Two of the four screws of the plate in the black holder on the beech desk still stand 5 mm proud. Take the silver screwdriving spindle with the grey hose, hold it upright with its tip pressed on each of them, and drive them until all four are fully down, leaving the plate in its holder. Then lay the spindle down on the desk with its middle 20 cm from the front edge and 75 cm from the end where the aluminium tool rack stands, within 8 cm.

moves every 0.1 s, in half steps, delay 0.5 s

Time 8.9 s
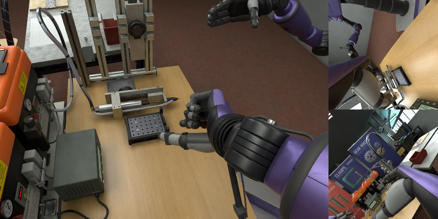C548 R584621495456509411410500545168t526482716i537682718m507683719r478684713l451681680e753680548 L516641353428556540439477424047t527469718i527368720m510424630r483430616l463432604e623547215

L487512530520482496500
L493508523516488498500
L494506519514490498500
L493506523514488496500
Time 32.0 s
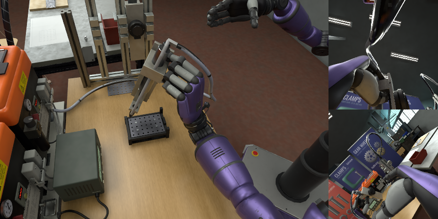C548 R584622495456509411410500545168t526482716i537682718m507683719r478684713l451681680e753681548 L505625414424459551471591530023t516459718i529398714m511421610r482425597l461426588e595663277

hold
L504484496500502498500i502511497
L504482496499502494500
L501478494497500492500
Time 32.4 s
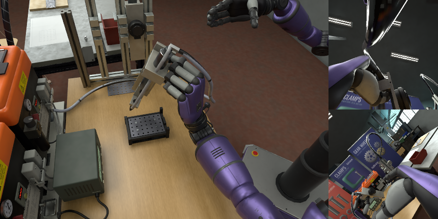C548 R584621495456509411410500545168t526482716i537682718m507683719r478684713l451681680e753680548 L506625414424459550471591530024t518460718i529399714m511421610r482425597l461426588e595663277

L501474494497500488500t511455489i501512496
L499472494496500486500
L501472494494500487500
L501472494494498485500
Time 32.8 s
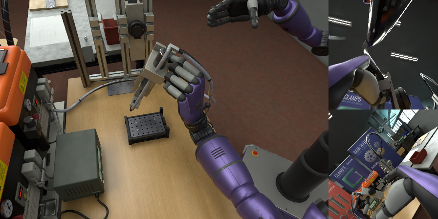C548 R584622495456509411410500545168t526482716i537682718m507683719r478684713l451681680e753681548 L505625414423461551473592530024t518460718i530399715m511421610r482425598l461426588e596663276

L503472494494498485500
L503472494496498484500
R506496499 L501470494496500486500t511454488
L502472496496500484500
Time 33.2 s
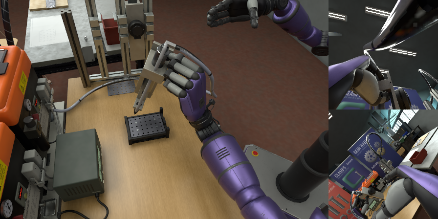C548 R584622495456509411410500544168t526482716i537682718m507683719r478684713l451681680e753680548 L504623414418471550482595525024t518460719i529399715m511421610r482425598l461426588e597662272

L503470494496500484500i502512496
L505470495494500487500
L505472495494500487500
L504474496497502488500
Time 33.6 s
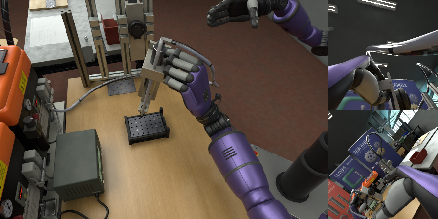C548 R584621495456509411410500544168t526482716i537682718m507683719r478684713l451681680e753680548 L503621414414484548493598520024t518460719i529400715m511421610r482425597l461426588e599661268

L505476495499502490500
hold
hold
L508484497
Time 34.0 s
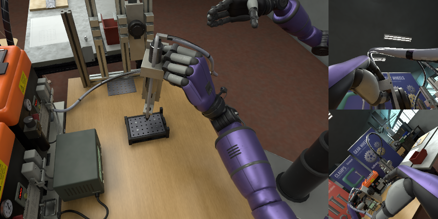C548 R584621495456509411410500544168t526482716i537682718m507683719r478684713l451681680e753680548 L502619413411496545503599515024t518461719i530400714m511421610r482425597l461426588e600660266

hold
hold
hold
L508492499499506494500
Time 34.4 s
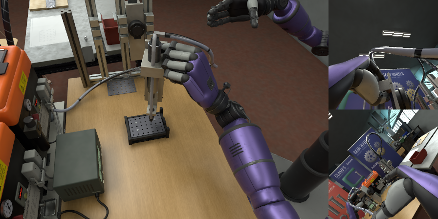C548 R584621495456509411410500545168t526482716i537682718m507683719r478684713l451681680e753680548 L502618413410500544507599514024t518461719i530401714m511421610r482425597l461426588e600660266

L510502501499506490500
L514506502499504492500
L516502502499504494500
L514496498
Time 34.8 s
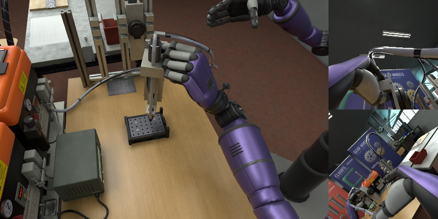C548 R584621495456509411410500545168t526482716i537682718m507683719r478684713l451681680e753680548 L502618413410499544506599515024t518461719i530401714m511421610r482425597l461426588e600660266

hold
hold
hold
L510488497
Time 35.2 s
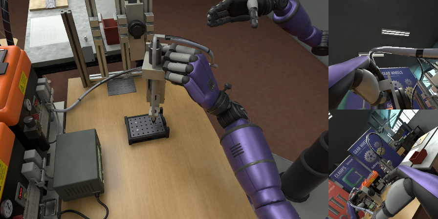C548 R584622495456509411410500545168t526482716i537682718m507683719r478684713l451681680e753680548 L503622414410503544510599513024t518461719i530401714m511421610r482425597l461426588e601661266

L513490494
L516492496
L514490496
L510488499
hold
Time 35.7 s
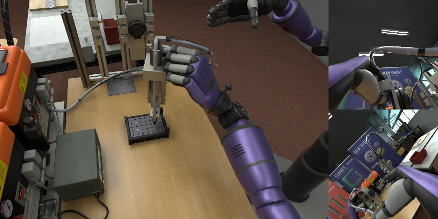C548 R584621495456509411410500545168t526482716i537682718m507683719r478684713l451681680e753680548 L503622414410503544510599513024t518461719i530401714m511421610r482425597l461426588e601661266

hold
hold
L510488497e488492503
L514492496e490494503
